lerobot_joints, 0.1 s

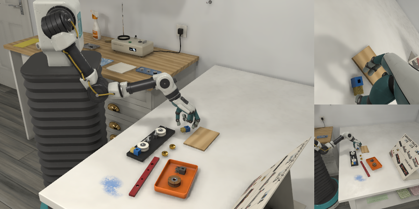R joints 21 -1 83 -17 -70 17, 555 -266 40, -2 -8 -100, 95 -30 0, 52, tips 15 13 124, 24 80 125, 7 80 126, -10 41 66, -21 39 60. Torso joints 443. Base. Camera 364 -1542 825, 4 88 -47, 100 -4 1
{"j1.pos": 21.1, "j2.pos": -1.4, "j3.pos": 82.9, "j4.pos": -16.7, "j5.pos": -69.8, "j6.pos": 17.1, "grip.pos": 54, "thumb_x.pos": 14.9, "thumb_y.pos": 13.3, "thumb_z.pos": 124.4, "index_x.pos": 23.9, "index_y.pos": 79.9, "index_z.pos": 125.5, "middle_x.pos": 6.6, "middle_y.pos": 80.3, "middle_z.pos": 125.7, "ring_x.pos": -9.9, "ring_y.pos": 40.7, "ring_z.pos": 65.8, "little_x.pos": -21.2, "little_y.pos": 39.0, "little_z.pos": 59.6, "t1.pos": 442.7, "forward.pos": 0.0, "left.pos": 0.0, "turn_left.pos": 0.0}

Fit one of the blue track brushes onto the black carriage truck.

{"j1.pos": 20.1, "j2.pos": 1.8, "j3.pos": 85.9, "j4.pos": -5.9, "j5.pos": -69.7, "j6.pos": 6.3, "grip.pos": 54, "thumb_x.pos": 15.0, "thumb_y.pos": 13.3, "thumb_z.pos": 124.3, "index_x.pos": 23.9, "index_y.pos": 80.3, "index_z.pos": 125.5, "middle_x.pos": 6.6, "middle_y.pos": 80.4, "middle_z.pos": 125.6, "ring_x.pos": -9.9, "ring_y.pos": 40.7, "ring_z.pos": 65.9, "little_x.pos": -21.6, "little_y.pos": 39.7, "little_z.pos": 58.8, "t1.pos": 442.7, "forward.pos": 0.2, "left.pos": -0.1, "turn_left.pos": 0.0}
